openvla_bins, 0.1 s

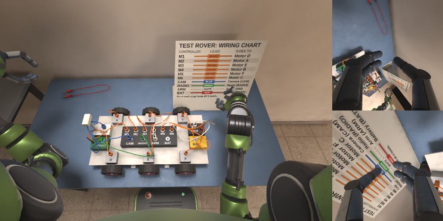R 271 -63 760, -7 -25 96, -50 85 19, 26, tips 0 -22 146, 12 21 147, -12 21 147. L -508 -153 608, 31 -4 95, 24 -96 -12, 25, tips 0 21 146, 12 -20 147, -12 -21 146. Base. Head -1 60. Camera 1647, 0 -50 -87

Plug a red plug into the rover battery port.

128 128 128 128 128 128 53 128 128 128 128 128 128 128 128 128 128 128 128 128 128 128 49 128 128 128 128 128 128 128 128 128 135 149 128 128 128
